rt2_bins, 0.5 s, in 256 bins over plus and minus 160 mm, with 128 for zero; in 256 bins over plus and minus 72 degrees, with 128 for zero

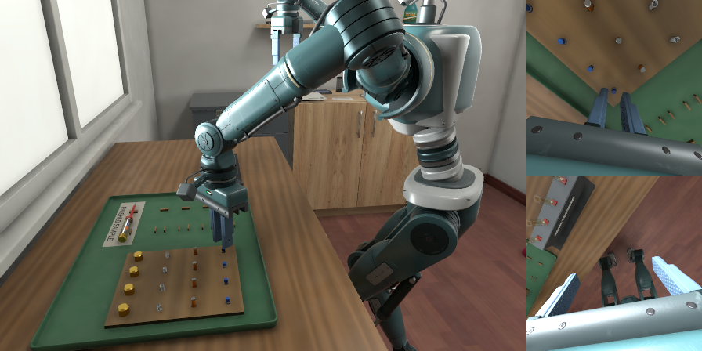R 417 -3 331, 0 0 -100, 0 -100 0, 110. L 240 546 43, 0 0 -100, 97 -25 0, 20. Base. Camera -187 1048 442, 51 -77 -38, -84 -55 0

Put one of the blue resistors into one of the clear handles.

0 128 128 128 128 128 128 0 127 128 116 128 128 128 209 128 128 128
